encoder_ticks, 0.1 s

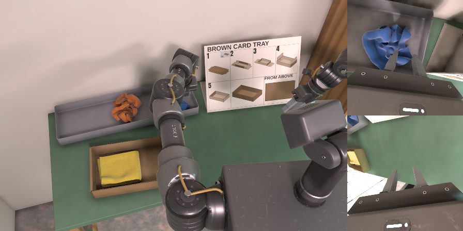R joints 89 40 -94 92 -62 18 -51, 561 -185 160, -2 50 -86, 29 -82 -49, 41. L joints 85 10 -104 38 -64 0 -52, 739 225 75, 27 2 -96, 13 -99 1, 38. Torso joints 805. Base. Camera -242 295 1203, 61 -2 -79, -6 -100 -2
3055,2501,982,3092,1347,2252,1463,41,3012,2160,863,2475,1324,2043,1455,38,805,0,0,2048

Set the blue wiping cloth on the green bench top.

3056,2501,982,3093,1347,2252,1464,41,2972,2084,829,2339,1346,2065,1453,38,805,0,0,2048
